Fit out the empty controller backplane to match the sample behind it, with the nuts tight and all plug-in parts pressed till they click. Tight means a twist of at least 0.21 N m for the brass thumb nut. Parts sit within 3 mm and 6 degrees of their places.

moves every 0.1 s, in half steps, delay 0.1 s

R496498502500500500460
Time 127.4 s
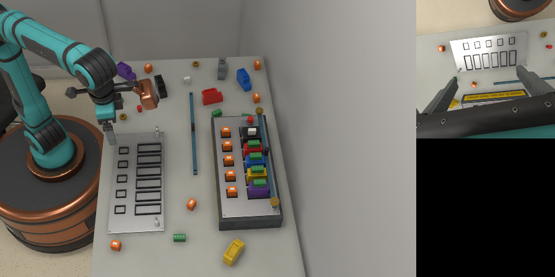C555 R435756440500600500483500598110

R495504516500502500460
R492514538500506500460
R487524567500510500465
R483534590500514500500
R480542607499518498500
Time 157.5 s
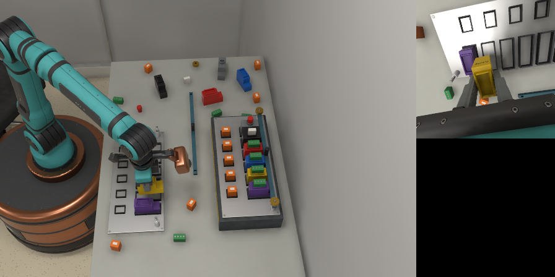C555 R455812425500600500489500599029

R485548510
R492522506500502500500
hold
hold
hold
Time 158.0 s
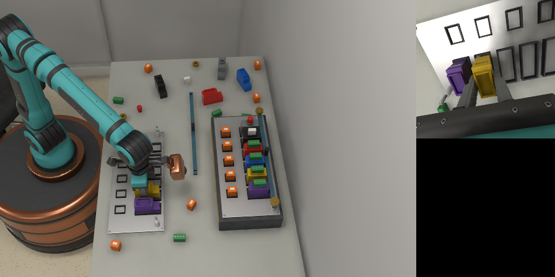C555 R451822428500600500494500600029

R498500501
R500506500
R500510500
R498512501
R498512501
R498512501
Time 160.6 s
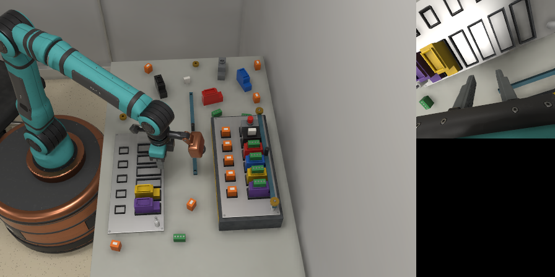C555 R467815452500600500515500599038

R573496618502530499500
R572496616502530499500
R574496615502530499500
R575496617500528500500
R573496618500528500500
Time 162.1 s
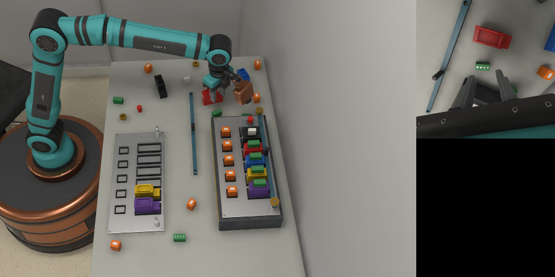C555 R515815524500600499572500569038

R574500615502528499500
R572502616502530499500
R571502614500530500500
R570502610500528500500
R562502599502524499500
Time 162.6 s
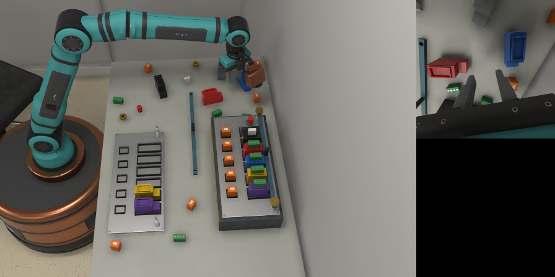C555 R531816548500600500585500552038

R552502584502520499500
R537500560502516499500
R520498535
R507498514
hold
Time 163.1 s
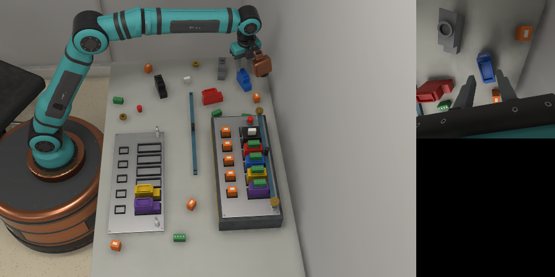C555 R540816562500600500591500541038

hold
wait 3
R498496496
hold
hold
hold
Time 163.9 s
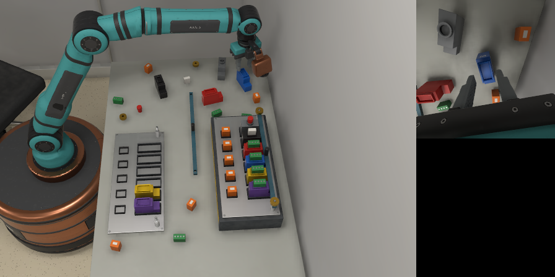C555 R540816562500600500591500541038

hold
R500520500499500498512
R502540499
R500558500
R499558498
R497548499
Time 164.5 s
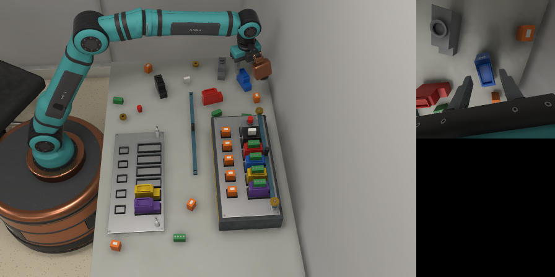C555 R540822562500600500591500541050

R497534499
R498520501
hold
hold
hold
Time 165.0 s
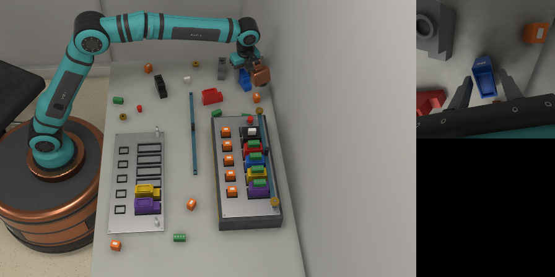C555 R540829562501600500591500541050

hold
R499496498500500500460
R499496498500500500460
R497496499500500500460
R498498501500500500490
R496484497500500500490
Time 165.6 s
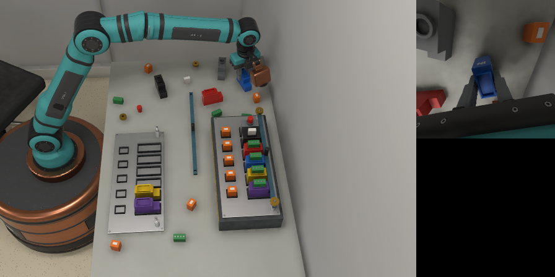C555 R540829562500600500591500541029

R491462491500498500490
R477442473500492500500
R458432448500484500500
R440434423500478500500
R430438407500474500500
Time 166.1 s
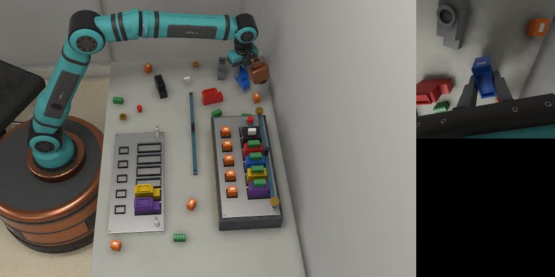C555 R536821557500600500589500546029

R424442399498472501500
R423444398498472501500
R422450396498470501500
R420456395500470500500
R419462393500470500500
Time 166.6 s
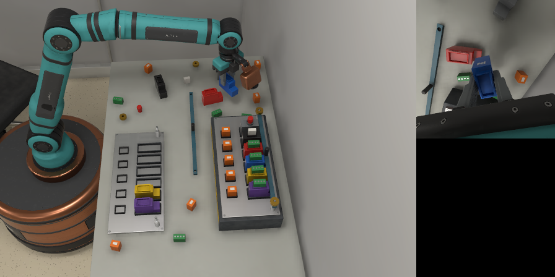C555 R521810535500600500577500563029

R415468391500470500500
R417472390498470501500
R417480390498468501500
R415486391498468501500
R415494391500468500500
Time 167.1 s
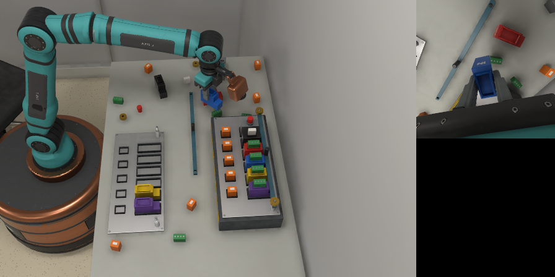C555 R504804512500600500561500579029

R415502391500468500500
R418512391500470500500
R418520391498470501500
R418522391497470499500
R416524392497468499500
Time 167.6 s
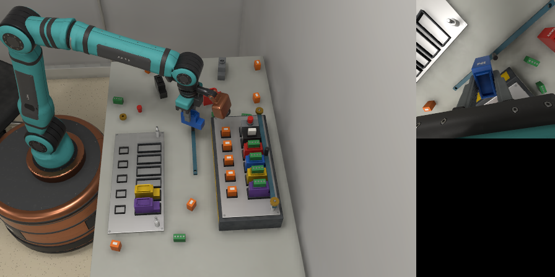C555 R487807489500600501542499591029

R416524392498468501500
R417526394498470501500
R417524394500470500500
R419524393500470500500
R418524391500468500500
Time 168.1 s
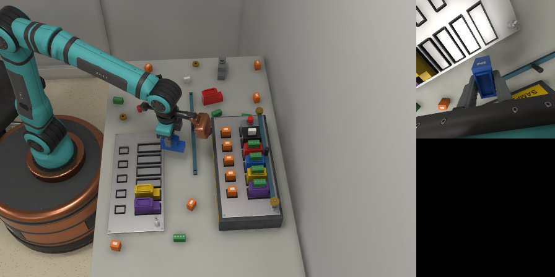C555 R470813466500600501520499598029

R419524393498470501500
R418524396498470501500
R428526407498474501500
R441534424498478501500
R460532448498486501500
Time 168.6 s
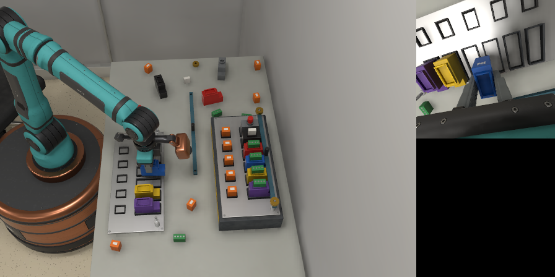C555 R454819445500600501499499600029

R477520473
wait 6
R499496503
hold
R497496504
hold
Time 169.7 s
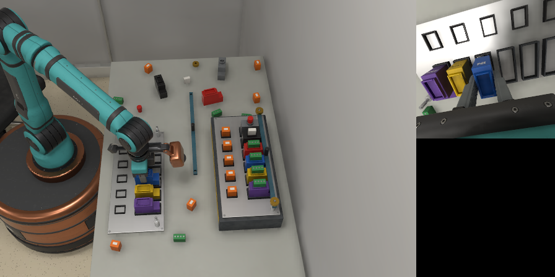C555 R450822440500600500494500600029

hold
R499502503500498500500
R499506503
R499510503
R499512503
R498514501
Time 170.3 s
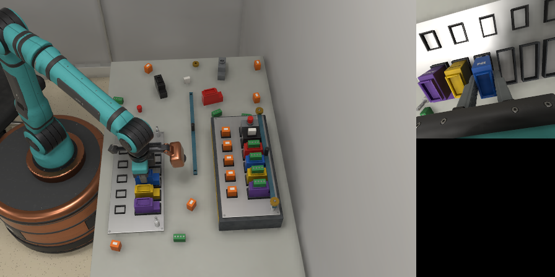C555 R450824440500600500493500600029

R498514501
R498516501
R498512501
hold
R496502502
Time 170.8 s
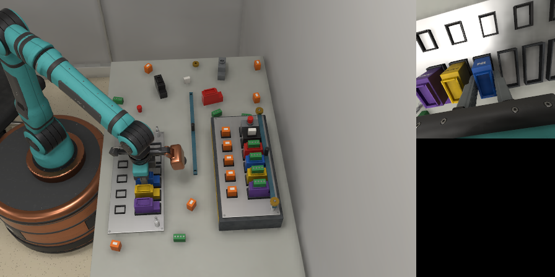C555 R451827440500600500493500600029

hold
hold
R498496501500500500500
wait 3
R498498501500500500515
hold
hold
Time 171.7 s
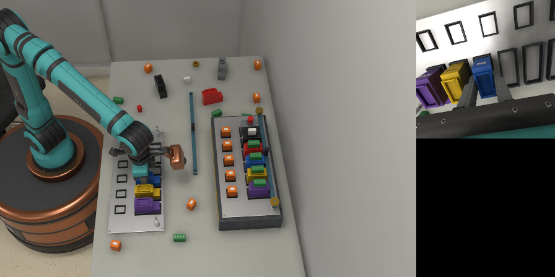C555 R451827440500600500494500600032

hold
R497488504
R497464504
R505442513
R518430536500498500500
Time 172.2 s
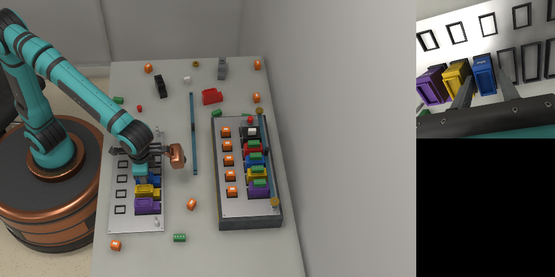C555 R451825440500600500494500600044

R535436565500496500500
R553460594500494500500
R563480614500492500500
R570494624500492500500
R570498628500492500500
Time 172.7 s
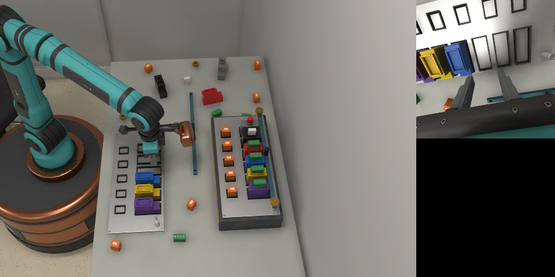C555 R460815456500600500490500599044

R572500627500492500500
R570500628502490499500
R572500629502490499500
R572500629502490499500
R572500629501492497500
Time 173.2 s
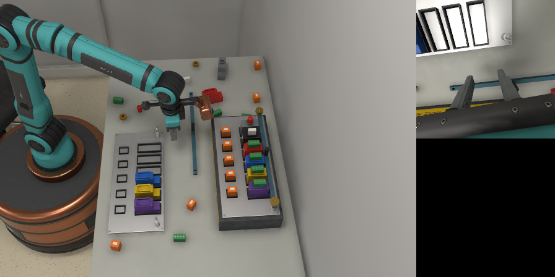C555 R475816483499600500483500599044

R571500630501492497500
R570500628502492499500
R572498627502492499500
R572500627502492499500
R572500627502492499500
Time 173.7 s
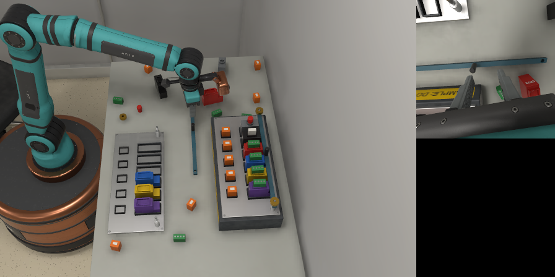C555 R490816509500600499477500597044

R568500625502492499500
R563500616502492499500
R555500600502492499500
R541500576
R524498544
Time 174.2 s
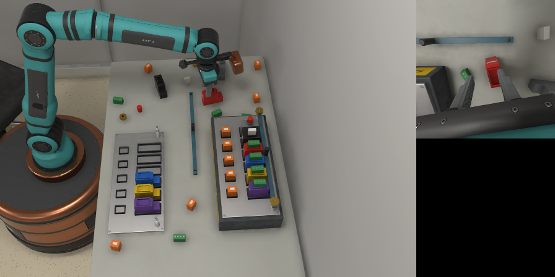C555 R504816533500600500472500596044

R510498520
hold
hold
hold
R500520500
R500540500
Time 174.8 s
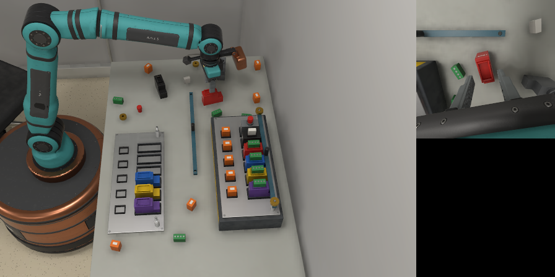C555 R506816537500600500471500596044

R500556500
R497558499
R497548499
R497536499
R498520501
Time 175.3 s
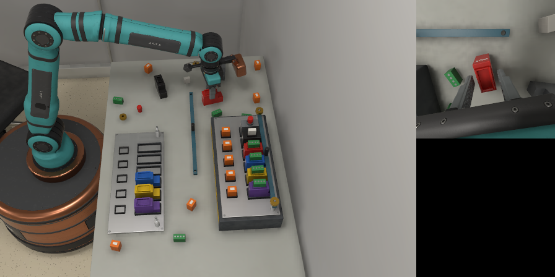C555 R506826537500600500471500596044

hold
hold
hold
R498498501499498498460
R498498501499498498460
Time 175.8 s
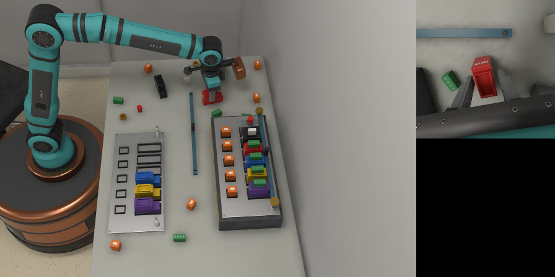C555 R506829537500600500471500596044

R498498501500500500460
R498498501500500500490
R497494499500500500490
R494472492500500500490
R486450480498502501500
R467440452500504500500
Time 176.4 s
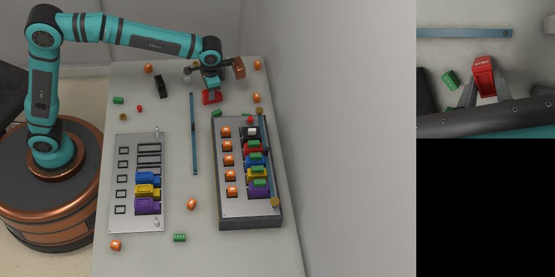C555 R506828536500600500471500596029

R445442423500508500500
R430450401500508500500
R422454391500510500500
R421460388498510501500
R421462385498510501500
